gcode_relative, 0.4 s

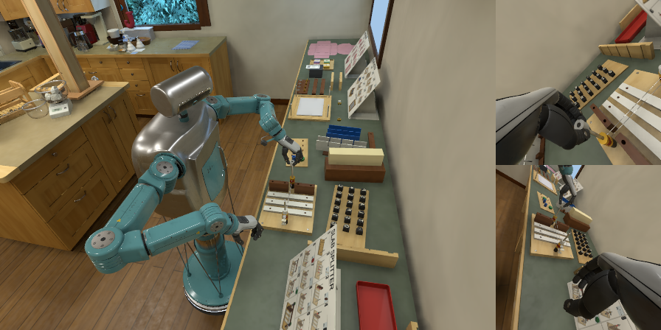R 345 -303 1075, 0 0 -100, 72 69 0, 33, tips 15 23 124, 22 71 125, 4 71 125. L 443 167 1044, 1 0 -100, -99 11 -1, 11, tips 15 -33 124, 21 -57 125, 4 -60 125. Base. Camera 559 -869 1893, -24 74 -63, 97 23 -9

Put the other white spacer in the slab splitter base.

T1 G91 G1 X0.0 Y0.0 Z0.0 A0.0 B0.0 C0.0 S32.6
T2 G91 G1 X-0.2 Y2.0 Z0.6 A0.0 B0.0 C0.0 S0.0
